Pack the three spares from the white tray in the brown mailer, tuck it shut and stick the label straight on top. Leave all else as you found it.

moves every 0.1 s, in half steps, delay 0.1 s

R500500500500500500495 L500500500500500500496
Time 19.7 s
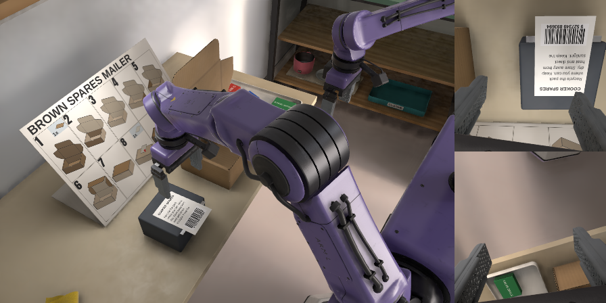C547 R568654434501600499438500421094e649586440 L473665384500600502438502422094e520577324

R492510491500494500500e488504508 L502498484502504501500
R479524478500486500491e471510520 L507494462504508501493
R460546460500476500500e442522538 L512488430509516502500
R441566443500466500491e411522541 L517484398512522502493
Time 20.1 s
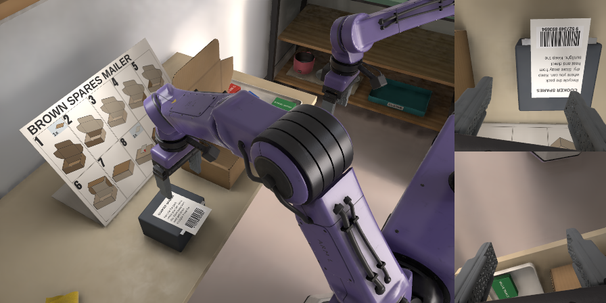C547 R566656432501600499441500419080e648586441 L474665382499600503436502423083e521576322

R428580430500458500500e386518534 L522480377514528501500
R421588422500452500495e371512520 L525478366514532501493
R432578431499458502500 L530482378511530499500e489494325
R451556449499470502500 L523486406508524499500e438542305
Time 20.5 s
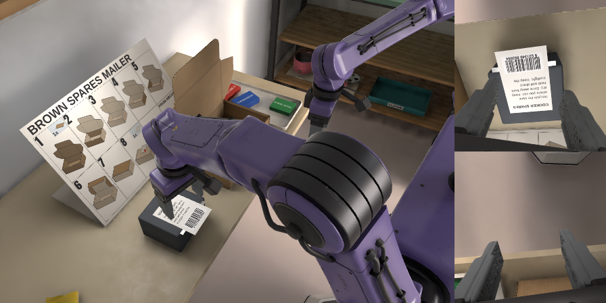C547 R555668423503600500460501408066e633588446 L477661364499599511426507433069e524570304

R469534468498480503500 L515490433507518501500e410576314
R481522479499488502500 L509492451506512502500e409596338
R484518485499490502500 L504490457506510502500e423606365
R486516486499492502500 L505492458504510501500e436610385
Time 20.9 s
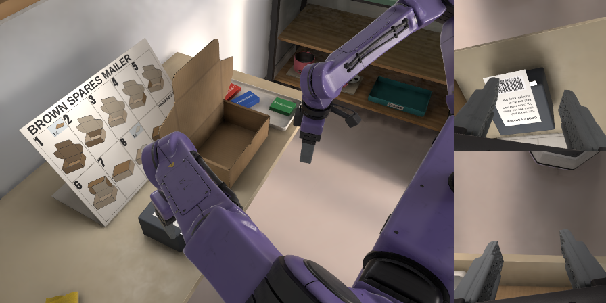C547 R550674417502600499471500404066e622589447 L480660352501599515419509442069e515577276

R489514488499492502500 L506490451506512502492e442630390
R491508493 L510488433507514501500e447672381
L513486416509518502492e457710381
L517482396512522502500
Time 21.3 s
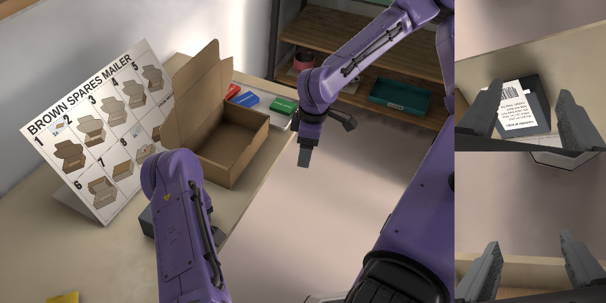C547 R548676416502600499474499403066e619590447 L481658344501598519415511448054e505596258

L519480383513526503493
L522480372515530504500e529740438
L522480367515532504493e552694457
L521480361513532506500e575642457
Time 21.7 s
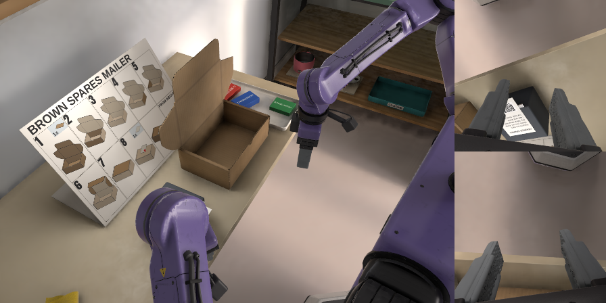C547 R548676415502600499474499403066e618590447 L485655327503596527409514461040e503634243

L522478357512532504500e591592453
L521482381509526502500e580550457
L514488422
L507494462500508500500
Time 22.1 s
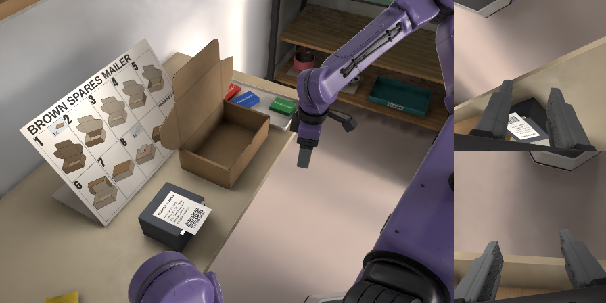C547 R548676415502600499474499403066e618590447 L488652307505594534404514477040e515654236

hold
hold
hold
hold
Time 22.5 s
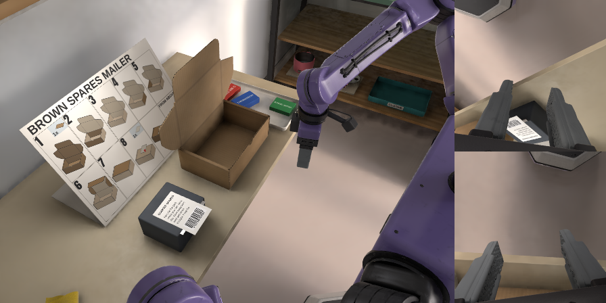C547 R548676415502600499474499403066e618590447 L488651304506594533403514479040e519655234

B500500497
B500500488
B500500474
L500500503 B500500460
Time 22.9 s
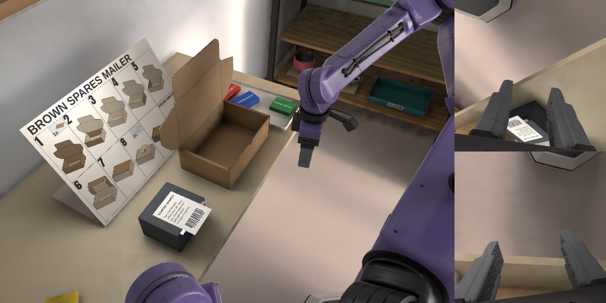C547 R549676416502600499473499404066e620590447 L488652306507594533403514481040e518655235

L502500504 B500500449
R502500501 B500500439
B500500430
R503500500 L500500503 B500500423
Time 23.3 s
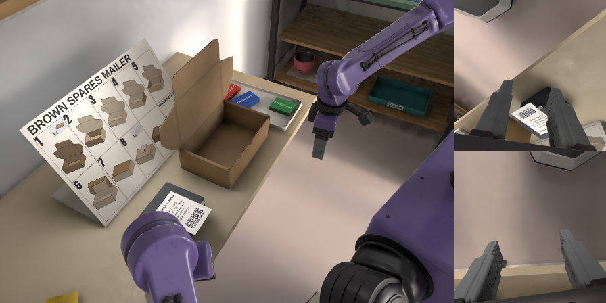C547 R562676424501600498459499409066e634590444 L485652324512594532401514495040e505654247

L500498503500502500500 B500500419
B500500417
R502500501 B500500417
B500500418
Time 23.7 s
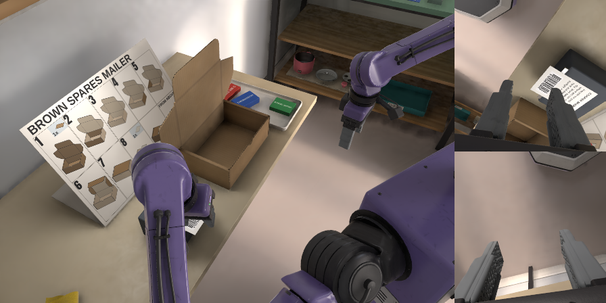C547 R584676431501600498439499421066e659590435 L487651352519594528403514518040e489654272

B500500422
B500500429
B500500438
B500500448
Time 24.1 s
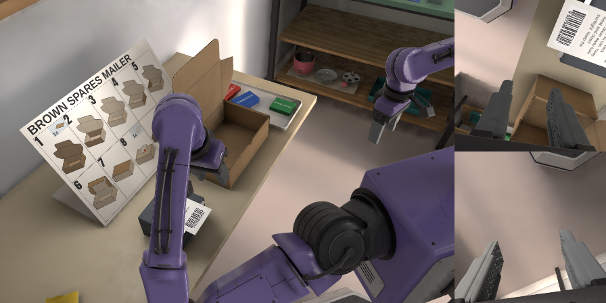C547 R606676433500600498424499435066e680590421 L493651376524594523409514539040e478654299

R498500499 L500500497 B500500459
B500500471
B500500485
R497500500 L498500496500498500500 B504500499
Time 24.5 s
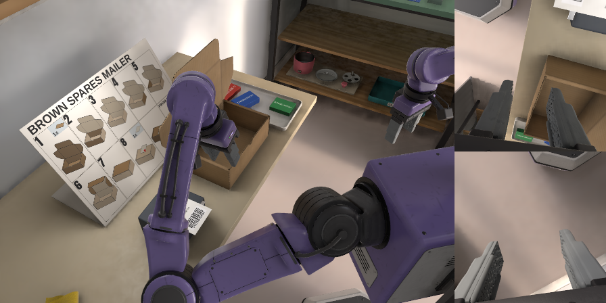C547 R616676433500600498417499444066e690590411 L499651388526594521413514548040e475654314

B513500515
R496500502 B527501530
L496504505 B541502545
L495504506 B552503556
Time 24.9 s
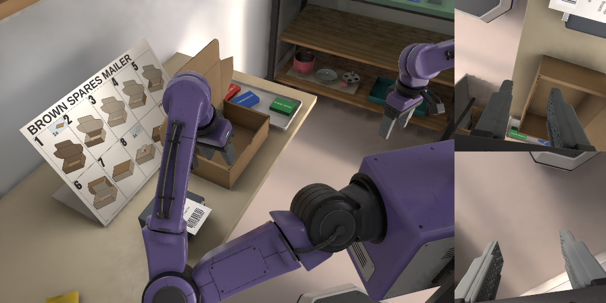C547 R610676439500600499420499439066e686590418 L495651388525594523411513543040e475654315

R496502505 B560503564
R497500500 B565504569
L500500497 B568504572
B566504571
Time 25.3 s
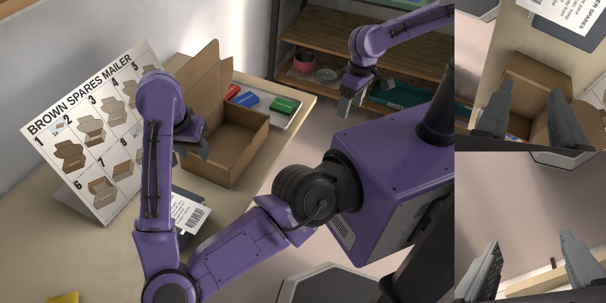C547 R584676462501600498433499426066e664590453 L480651391521594526404514526040e474654315

B562504565
B554503558
B544502546
L502498497 B530501532
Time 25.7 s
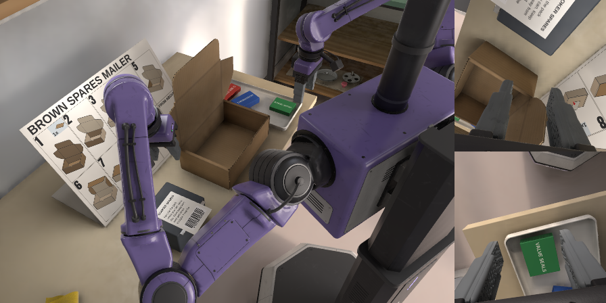C547 R554676480501600498447499415066e634590486 L465652391516594529401514509040e473655315

L504498498 B516501517
R505498497
L504496498
L503498500
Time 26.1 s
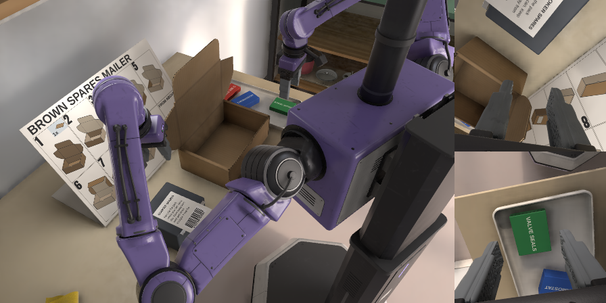C547 R547676483501600498450499413066e623590495 L461652391515594530401514505040e472655315

hold
hold
hold
hold
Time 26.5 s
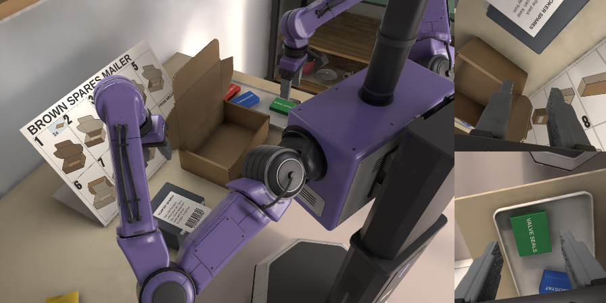C547 R547676483501600498450499413066e623590495 L461652391515594530401514505040e472654315

R491536505 B500500500
R482570513
R479592514e449534526
R484590510e456536524
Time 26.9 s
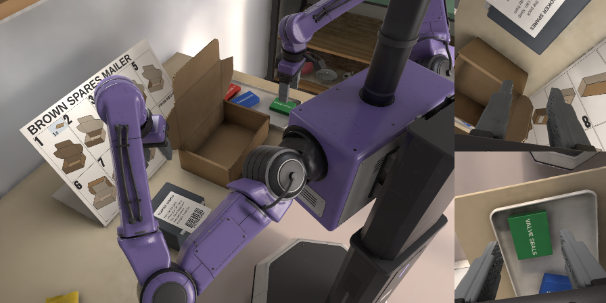C547 R546681484501600498450499413066e621591496 L461651391514594530401514505040e472654315

R491574505
R499558502
R500538500
hold
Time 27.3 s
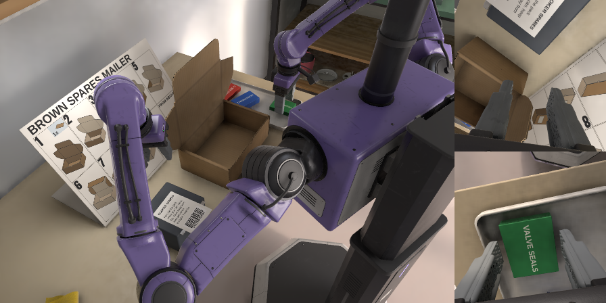C547 R544693485502600498450499413066e614596499 L461651391514594530401514505040e472654315

R500508500
R500502500500500500483
hold
hold
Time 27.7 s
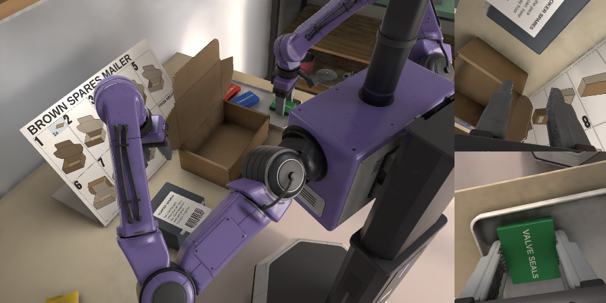C547 R544695485501600498450499413054e613597500 L461651391515594530401514505040e472654315

hold
R500500500500500500493
R500500500500500500504
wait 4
Re507514511
Re514532521
Re521552532
R502500501e525564536
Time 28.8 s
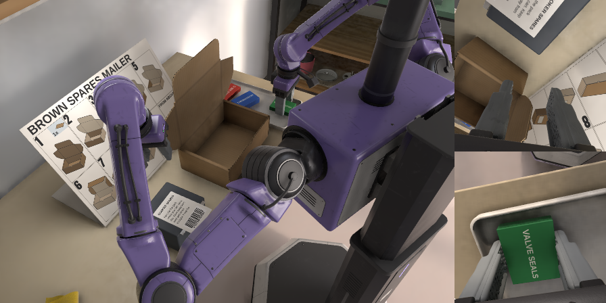C547 R544695485502600498450499413053e614598501 L461651391515594530401514505040e472654315

R502484501e527550527
R500458500e527520511
R491424493e515484494
R474392482e499458479
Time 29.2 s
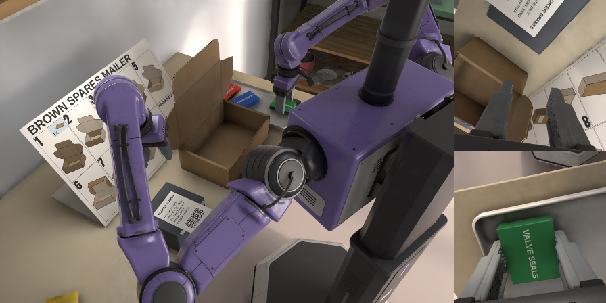C547 R544693485501600498450499413053e618606505 L461651391515594530401514505040e472654315

R451384461
R429392438
R412418415e408448455
R403446397e391460451
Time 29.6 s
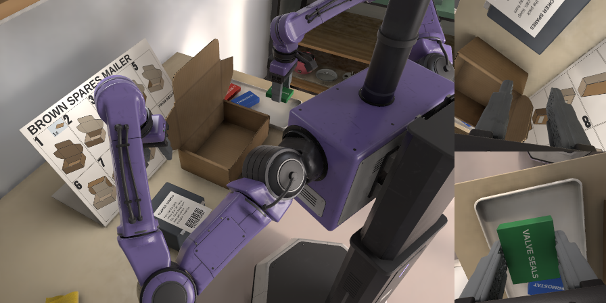C547 R538677481501600499450499413053e615599501 L461651391514594530401514505040e472654315

R400470385e381472447
R401486378499498502500e379482440
R402494373e379490434
R402498373e382498427
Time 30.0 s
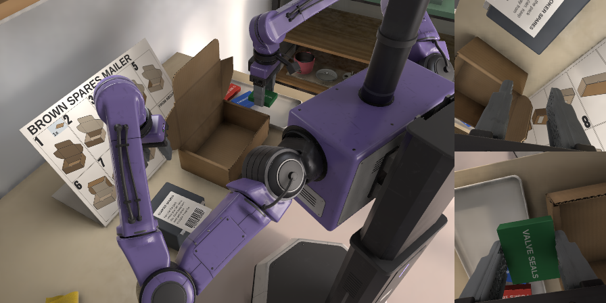C547 R524670464502600499451500413053e598593493 L461651391514594530401514505040e472654315

R402498373e385504419
R400498375e389514414
R398500375e392528411
R398500375e395536404
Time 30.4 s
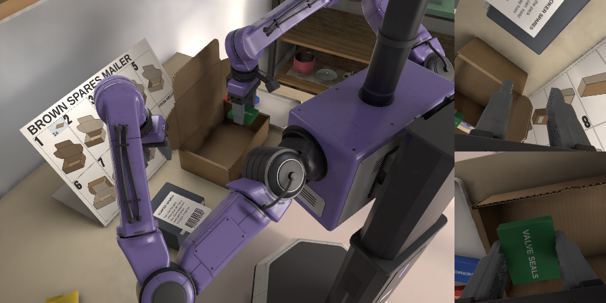C547 R509669445502600499451500413053e580593481 L461652391514594530401514505040e472654315

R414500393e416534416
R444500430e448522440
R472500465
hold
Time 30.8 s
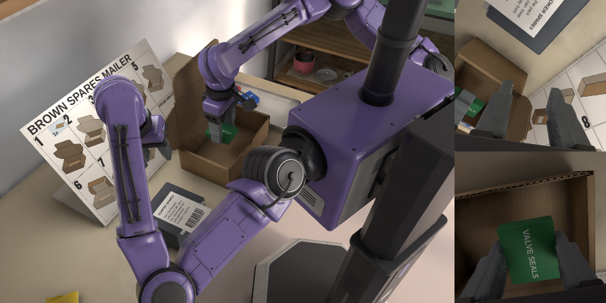C547 R495669428502600499451500413053e566598467 L461652391515594530401514505040e472654315

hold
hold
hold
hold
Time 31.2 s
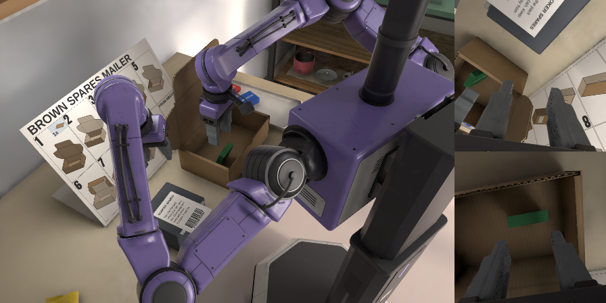C547 R494669427501600498451499413048e565598466 L461651391514594530401514505040e472654315

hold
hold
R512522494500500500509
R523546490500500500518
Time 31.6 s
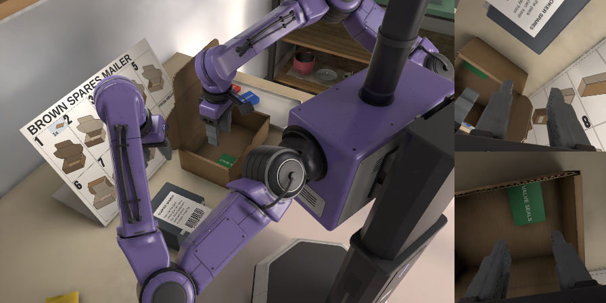C547 R494669427501600498451499413048e565598466 L461651391515594530401514505040e472654315

R535576485
R539594483500502500500e493520512
R532602485
R522598489
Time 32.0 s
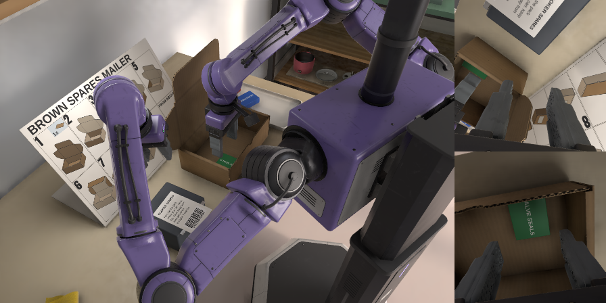C547 R498678425502600498451499413066e564599467 L461651391515594530401514505040e472654315

R509582495
R504566498
R503542500
hold
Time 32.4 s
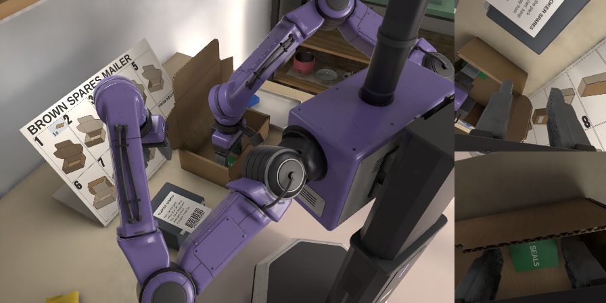C547 R500692424502600498450499413066e562604467 L461652391515594530401514505040e472654315

hold
R500502500500500500481
R500500500
hold
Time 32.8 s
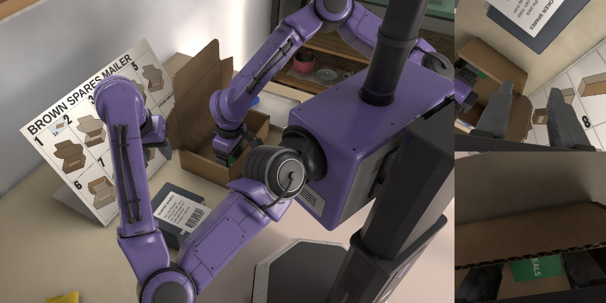C547 R500695424502600498450499413054e561605467 L461651391515594530401514505040e472654315

hold
hold
R500498500500500500490
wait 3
R493490505
R484482510
R472482516499498502500e497514508
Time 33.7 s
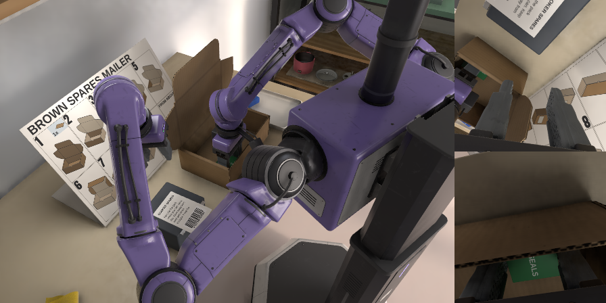C547 R500694424502600498450499413053e561605467 L461652391515594530401514505040e472654315

R464492520e491530511
R467508519e487540513
R476518514500498500514e487540510
R487518507500500500511e489530507
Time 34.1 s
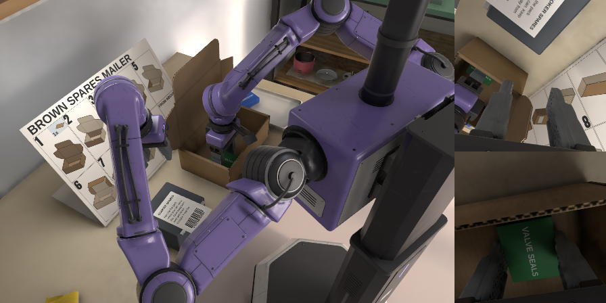C547 R496692426501600498451499413053e560608468 L461652391515594530401514505040e472654315

hold
hold
hold
hold
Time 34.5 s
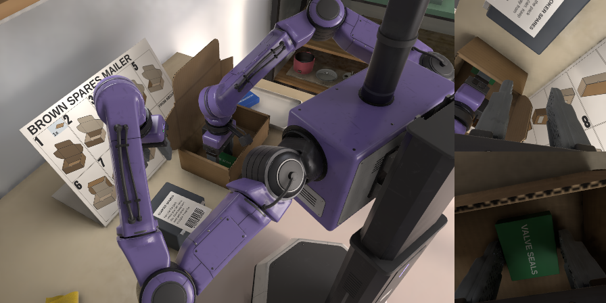C547 R494695427502600498451499413064e559612469 L461651391515594530401514505040e472654315

R500474500
R502444501
R500404503e520456501
R503380505500498500500e526448503
R511378522500492500500e538450517
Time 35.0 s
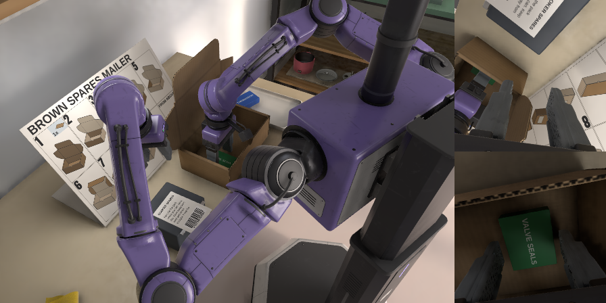C547 R494689427501600498451499413064e560608469 L461652391515594530401514505040e472654315

R523394539500482503500e545456536
R538428561501468506500e557472560
R549458577499458507500e566488581
R556482590499452507500e575506593
